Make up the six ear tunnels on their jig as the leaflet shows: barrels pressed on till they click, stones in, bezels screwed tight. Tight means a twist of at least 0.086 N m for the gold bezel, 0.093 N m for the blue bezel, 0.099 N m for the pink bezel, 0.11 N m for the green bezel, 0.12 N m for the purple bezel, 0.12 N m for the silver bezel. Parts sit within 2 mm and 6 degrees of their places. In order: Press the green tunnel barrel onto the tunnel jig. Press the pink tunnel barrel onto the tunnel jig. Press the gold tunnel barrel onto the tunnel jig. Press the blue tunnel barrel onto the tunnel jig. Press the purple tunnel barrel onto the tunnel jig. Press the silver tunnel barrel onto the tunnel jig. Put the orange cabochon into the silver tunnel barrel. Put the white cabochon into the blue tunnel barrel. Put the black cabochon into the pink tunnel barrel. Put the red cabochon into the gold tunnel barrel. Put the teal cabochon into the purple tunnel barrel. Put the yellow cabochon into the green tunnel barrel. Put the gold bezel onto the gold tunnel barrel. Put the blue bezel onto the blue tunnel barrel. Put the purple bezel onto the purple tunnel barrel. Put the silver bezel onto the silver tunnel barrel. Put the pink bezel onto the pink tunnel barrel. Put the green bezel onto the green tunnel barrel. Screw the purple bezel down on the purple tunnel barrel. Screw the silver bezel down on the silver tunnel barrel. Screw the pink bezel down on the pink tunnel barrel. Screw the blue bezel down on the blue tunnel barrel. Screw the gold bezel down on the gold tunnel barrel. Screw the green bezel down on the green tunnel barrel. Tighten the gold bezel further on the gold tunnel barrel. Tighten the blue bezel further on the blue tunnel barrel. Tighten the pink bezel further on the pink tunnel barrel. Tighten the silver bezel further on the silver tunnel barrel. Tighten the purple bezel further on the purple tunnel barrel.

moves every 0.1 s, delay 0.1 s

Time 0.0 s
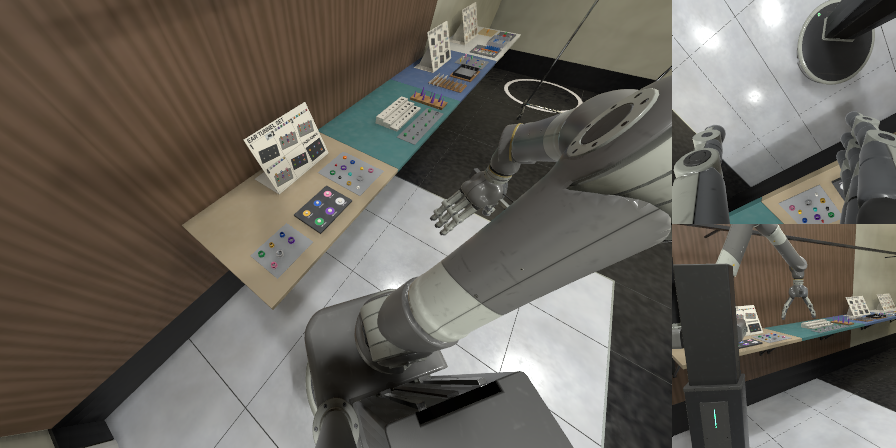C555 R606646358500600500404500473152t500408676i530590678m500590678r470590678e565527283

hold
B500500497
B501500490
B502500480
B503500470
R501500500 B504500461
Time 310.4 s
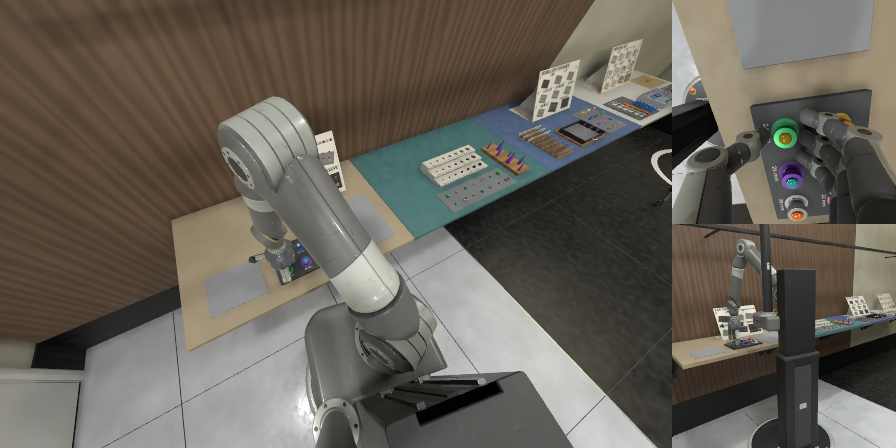C555 R451705339500600501462500592038t500468676i530529678m500530678r470529678e477545311

R501500501499443500500
R501500501500444500500
R500500500500444500500
R500500500500443500500
R500500501500443500500
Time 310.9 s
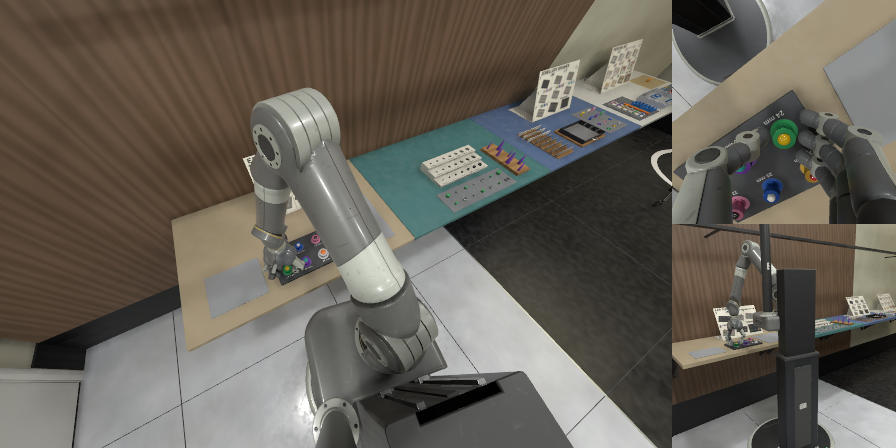C555 R451705339500600500400500506038t500468676i530529678m500530678r470529678e486546320

R500500501500444500500
R500500500500444500500
R500500500500443500500
R500500500500444500500t500503500i500496500m500497500r500498500
R500500501500454500500t500505500i500495500m500495500r500496500
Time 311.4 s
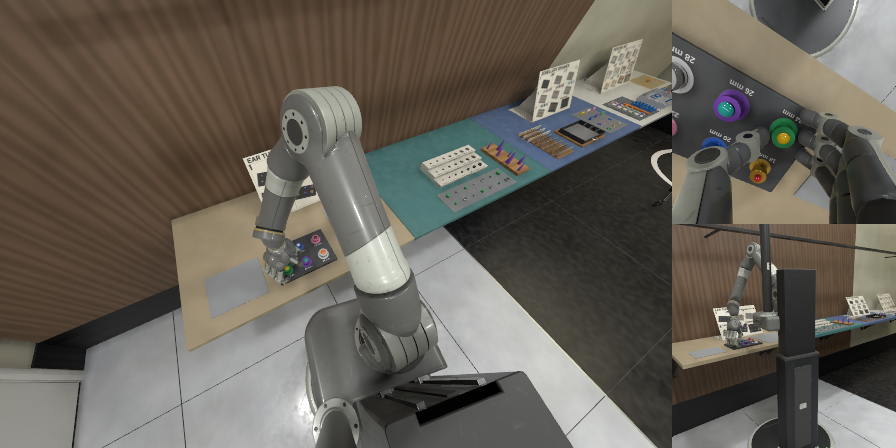C555 R451705340500600500450500413038t500468676i530529678m500530678r470529678e494548328

R500500500500467500500i500495500
R500500500500493500500t500505500i500496500m500495500r500496500
R500500500500520500500t500501500i500499500m500499500r500501500
R500500500500540500500t500506498i500497499m500497499r500498499
R501500500500552500500t500512496i500494498m500493498r500495499
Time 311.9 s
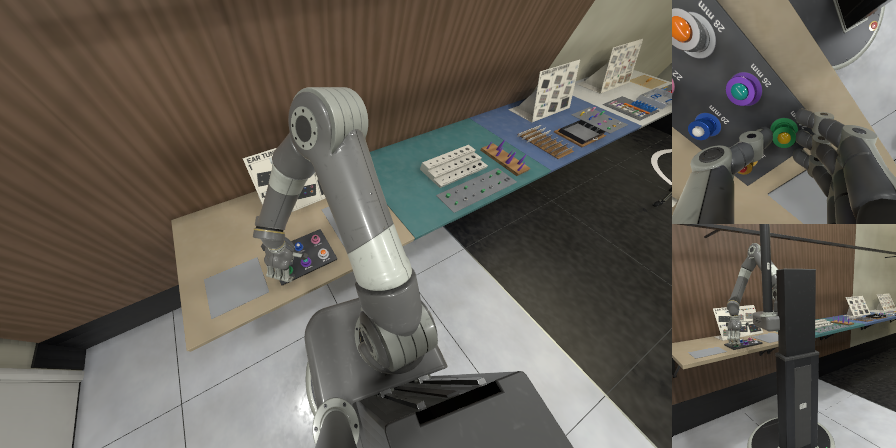C555 R451705340500600500465500406030t500473676i530523678m500526678r470525678e496549331

R501500499500557500500t500516494i500493497m500491497r500493498
R501500499500557500500t500513495i500495498
R500500499500557500500t500512496i500496499m500490497r500496499
R499500498500557500500t500510497i500498500r500498500
R499500498500557500500t500508498i500500501
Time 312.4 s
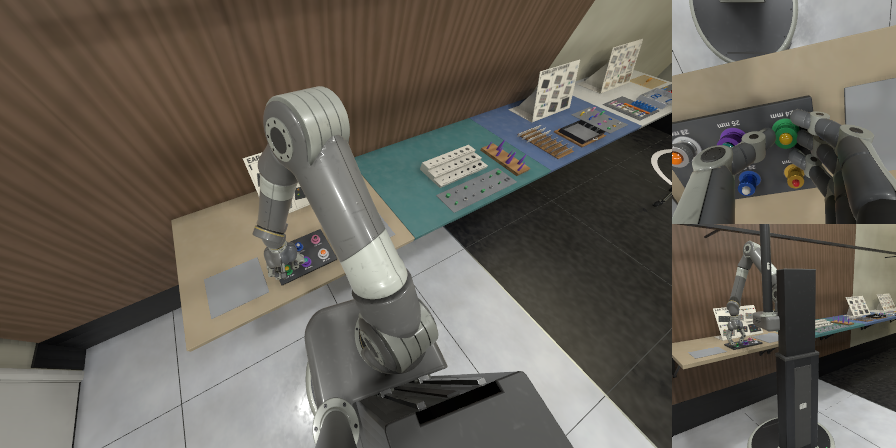C555 R451706340500600500401500489026t500477674i530516675m500526678r470518676e489546323

R499500498500557500500m500490498r500501501
R499500499500557500500t500507498m500491498
R499500499500557500500t500505499i500501501m500493499r500502501
R498500499500557500500t500504499i500502501
R499500500500557500500t500503499m500494498r500502500
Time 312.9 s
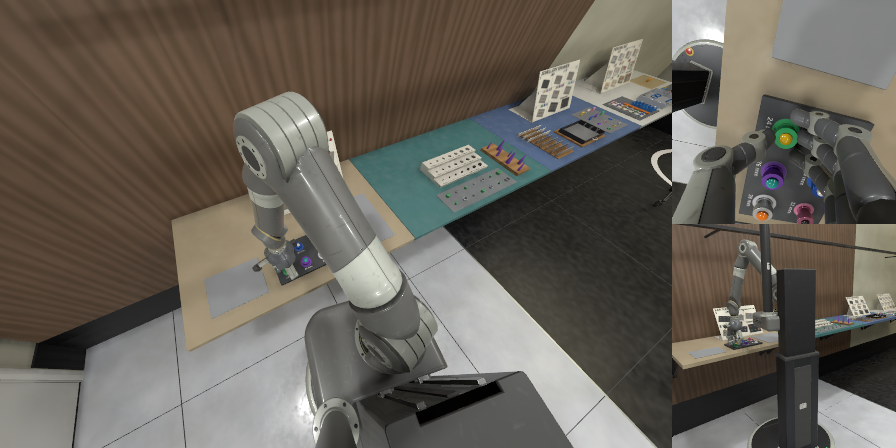C555 R451705339500600500446500584027t500477675i530517677m500527678r470519677e481545315

R499500500500557500500t500502499i500502500r500502500
R499501500500557500500i500502500r500502500
R500501500500556500500m500493498
R500500500500556500500t500504499
R500500499500557499500t500505499i500499500m500492499r500499500
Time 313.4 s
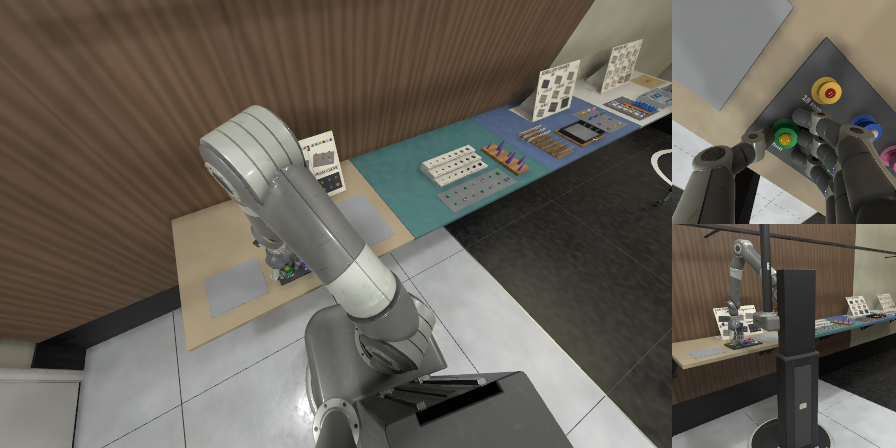C555 R450706339500600500552500585027t500476675i530520677m500526678r470521677e473546307

R499500500500557499500t500506498m500492498
R500500500500557500500t500507498i500498500m500491498r500498500
R501501500500557500500
R501501500500557500500t500505499
R500500500501555499500t500504499m500494499
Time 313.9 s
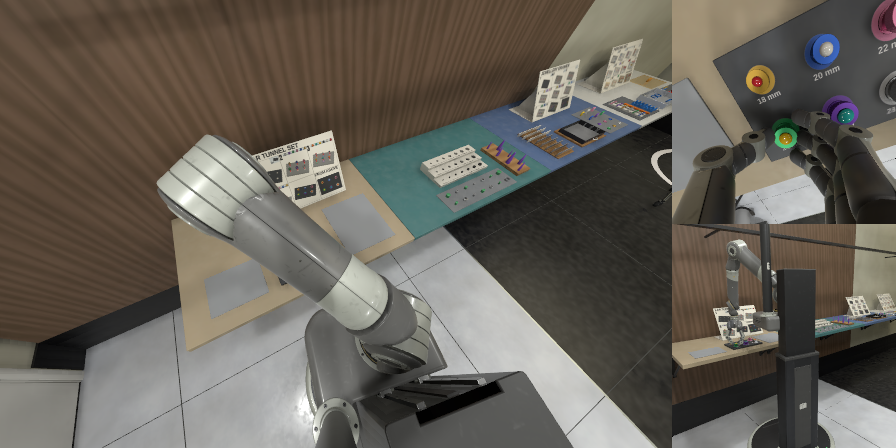C555 R450706340500600499600500490026t500476675i530518677m500526678r470520677e464549296

R500500500500546499500t500501500m500498500
R500500500500533500500t500499500i500501500m500501500r500501500
R501500500500507500500t500498500i500503500m500502500r500503500
R501500499500480500500t500497499i500504500m500503499r500504500
R501500499500460500500t500496500i500505500m500504500r500505500
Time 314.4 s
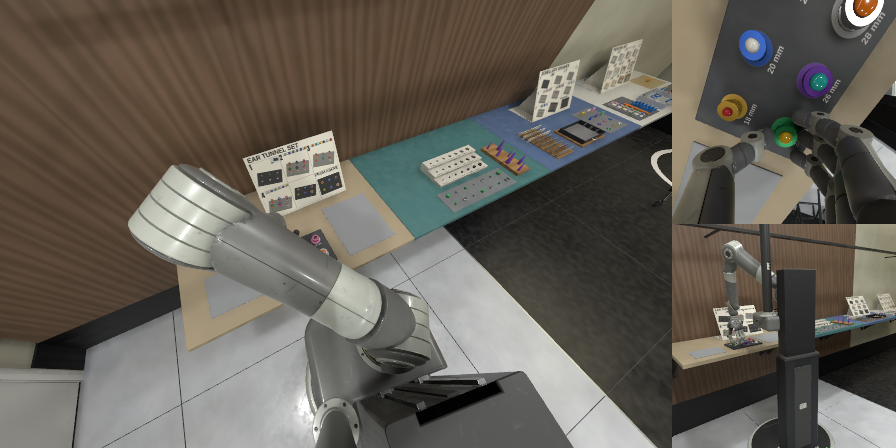C555 R450705340500600499581500442030t500474676i530519677m500528679r470521677e458553288

R501499499500448500500t500494500i500508501m500503500r500506501
R501499500500444500500t500494501i500507501m500501500r500506501
R500500500500443501500t500497501i500506501m500499500
R500500500500443501500
R500499500500444500500
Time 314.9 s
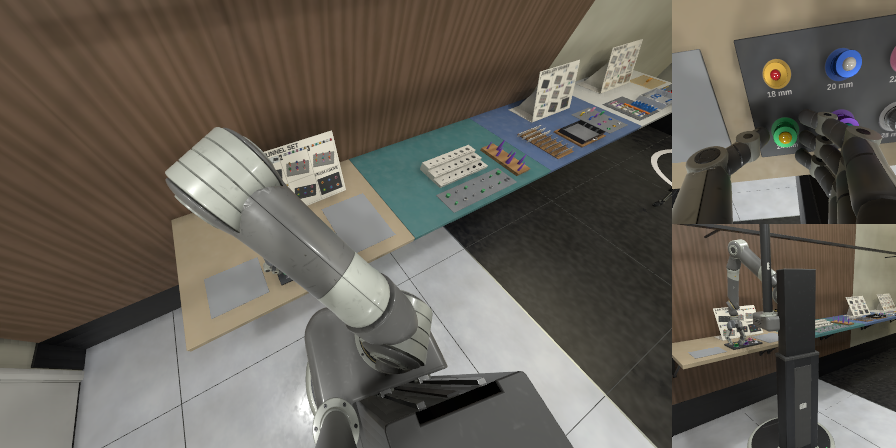C555 R451706339500600500592500539039t500468676i530528678m500530678r470528678e466548298

R500499500500444500500r500501500
R500500500499443500500
R501500500499443500500
R501500500500444500500
R501500500500444500500
